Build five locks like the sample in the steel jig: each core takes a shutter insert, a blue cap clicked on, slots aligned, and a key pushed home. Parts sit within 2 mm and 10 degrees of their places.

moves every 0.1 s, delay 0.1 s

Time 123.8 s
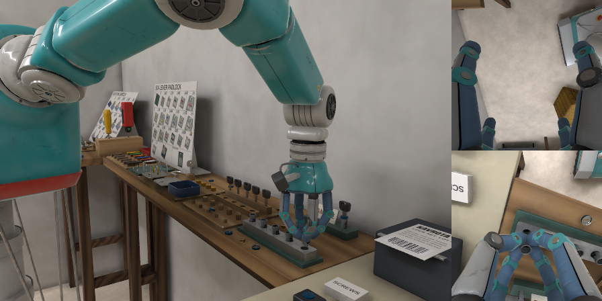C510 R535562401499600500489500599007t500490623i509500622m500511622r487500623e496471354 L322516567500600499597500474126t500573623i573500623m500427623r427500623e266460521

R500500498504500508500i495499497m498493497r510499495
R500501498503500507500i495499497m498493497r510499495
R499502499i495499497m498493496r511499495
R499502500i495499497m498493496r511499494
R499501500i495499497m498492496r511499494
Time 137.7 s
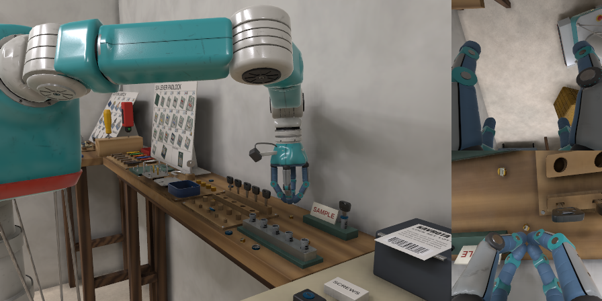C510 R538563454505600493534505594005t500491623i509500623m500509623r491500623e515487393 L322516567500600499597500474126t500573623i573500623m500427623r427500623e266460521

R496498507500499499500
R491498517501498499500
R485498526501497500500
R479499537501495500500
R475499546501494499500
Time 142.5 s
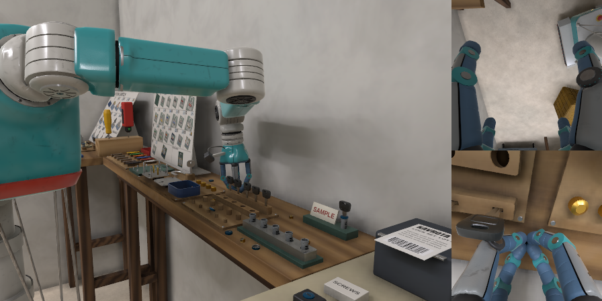C510 R509571501509600501507498600004t500491623i509500623m500509623r491500624e508497432 L322516567500600499597500474126t500573623i573500623m500427623r427500623e266460521

R499489498m500501501
R498481499
R498479500
R499484499m500499499
R499491499
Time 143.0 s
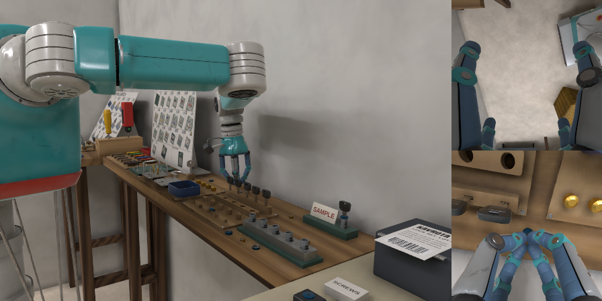C510 R508564501509600500507499600005t500491623i509500623m500509624r491500624e509494431 L322516567500600499597500474126t500573623i573500623m500427623r427500623e266460521

hold
hold
hold
R498498503500500501500
R495498508501501501500
R489498517502502501500
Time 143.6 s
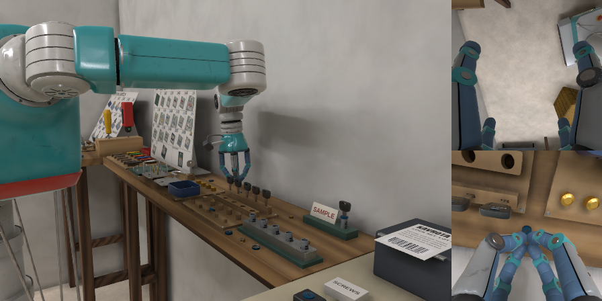C510 R507563502508600501508499600005t500491623i509500623m500509623r491500624e508494432 L322516567500600499597500474126t500573623i573500623m500427623r427500623e266460521

R483498526504503502500
R476498538505504504500
R472498545506505504500
R471498548507506504500e476506536
R472498545507505504500e475505533
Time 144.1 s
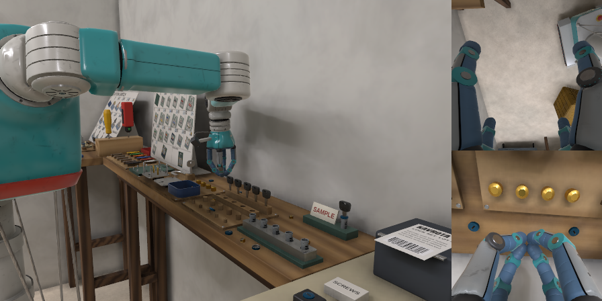C510 R495563523502600509516490598005t500491623i509500623m500509623r491500624e499497447 L322516567500600499597500474126t500573623i573500623m500427623r427500623e266460521

R479498533505504503500e480504524
R487498519503502502500
R495498508
hold
hold
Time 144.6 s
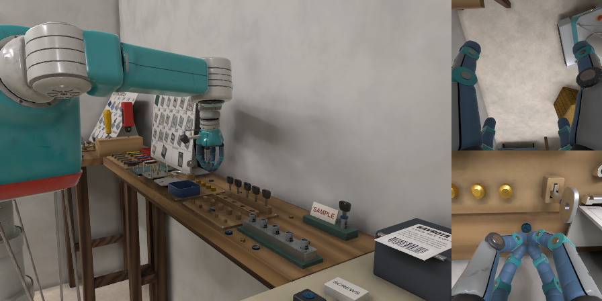C510 R489563533499599514520486597005t500491623i509500623m500509623r491500624e493499454 L322516567500600499597500474126t500573623i573500623m500427623r427500623e266460521

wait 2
R500496500
R500496501
R500506502
R500517502500501500500
R499519501
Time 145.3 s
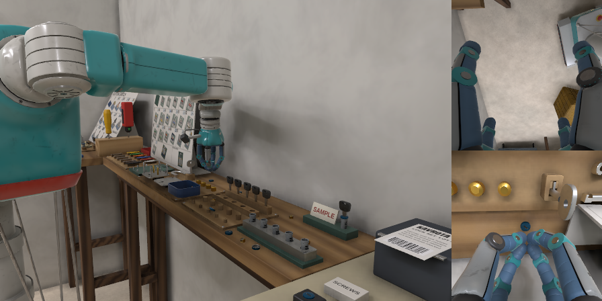C510 R489565534499599514520486597005t500491623i509500623m500509623r491500624e492501455 L322516567500600499597500474126t500573623i573500623m500427623r427500623e266460521

R499514501500500500500
R499508500
R500503500
R500501500
Ri500500501
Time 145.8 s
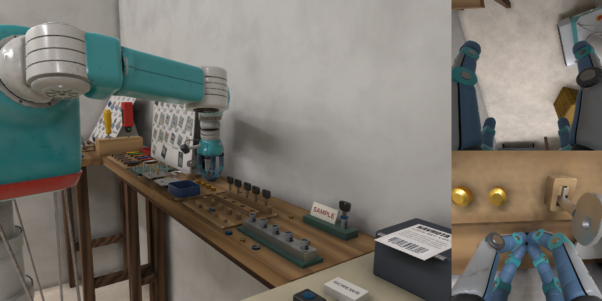C510 R489571534499599514521486597005t500491623i509500623m500509623r491500624e490504456 L322516567500600499597500474126t500573623i573500623m500427623r427500623e266460521

hold
Ri500500501
Rt500501500
R502501498r501500499
R503501495499500500500
R505501492498500500500i500500501
R507501488497500500500
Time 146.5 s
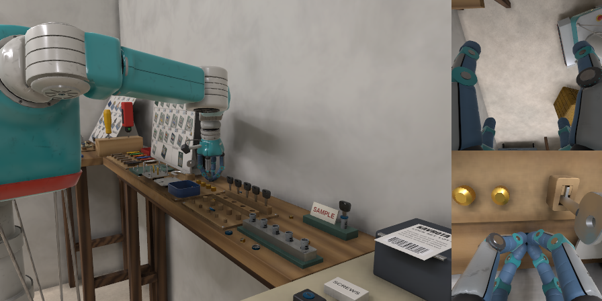C510 R490571533499599513521487597004t500491623i509500623m500509623r491500623e491503455 L322516567500600499597500474126t500573623i573500623m500427623r427500623e266460521

R509501486497500500500
R509501485496500500500
R509502485496500499500
R509502485496500499500
R510502484496501500500
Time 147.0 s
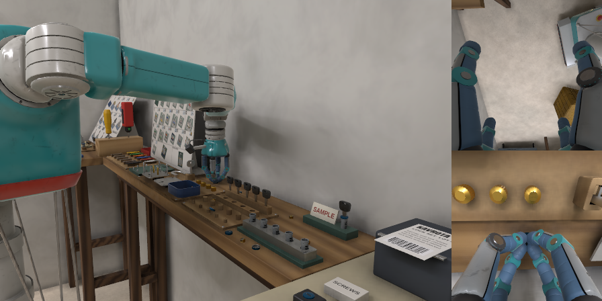C510 R494570526500600508520492598004t500491623i509500623m500509623r491500623e495503452 L322516567500600499597500474126t500573623i573500623m500427623r427500623e266460521

R509502484496500500500
R509502484497500500500
R509502484497500500500e507496492
R510502484i501500500
R510502485
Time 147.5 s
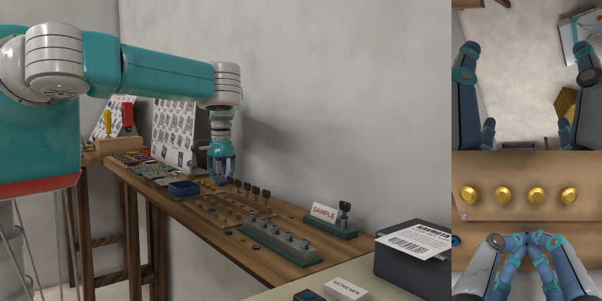C510 R498571519499600504521497598004t500491623i508500623m500509623r491500623e498501447 L322516567500600499597500474126t500573623i573500623m500427623r427500623e266460521

R509502484
R509502484
R510502484
R509502484
R509502484i500500501
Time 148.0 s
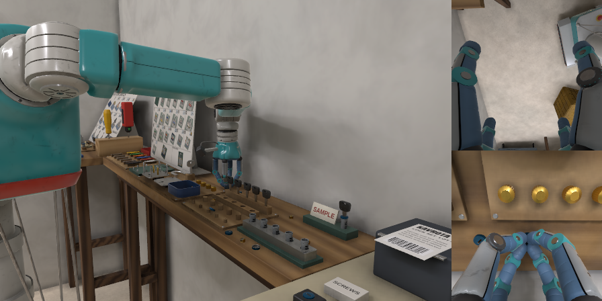C510 R503571512499600504521496598004t500491623i509500623m500509623r491500623e503501441 L322516567500600499597500474126t500573623i573500623m500427623r427500623e266460521

R509502484
R509502485
R509502486
R507502489
R504502492
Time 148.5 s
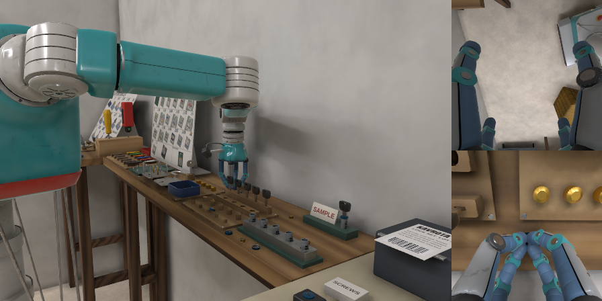C510 R507570507499600504521496598004t500491623i509500623m500509623r491500623e506500435 L322516567500600499597500474126t500573623i573500623m500427623r427500623e266460521

R502502495
hold
R501500497
R501496497
R501487498
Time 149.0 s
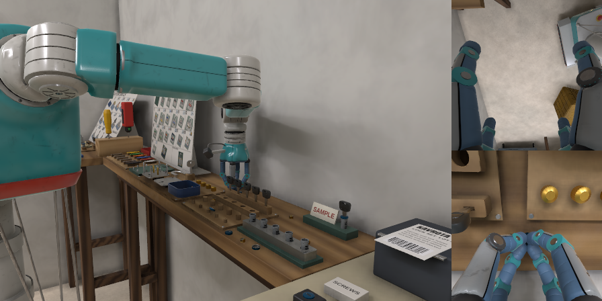C510 R507570505499600503521497598004t500491623i509500624m500509623r491500623e507500434 L322516567500600499597500474126t500573623i573500623m500427623r427500623e266460521

R500479499
R499478499i500500499
R500482500
R500489500
hold
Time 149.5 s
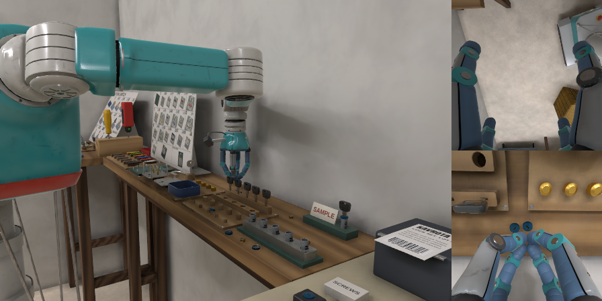C510 R507562505499600503521497598004t500491623i509500623m500509623r491500623e508496433 L322516567500600499597500474126t500573623i573500623m500427623r427500623e266460521

hold
hold
R499505500499501500500
R498512501498501499500
R498518501498501499500
R498518501498501500500e496507506
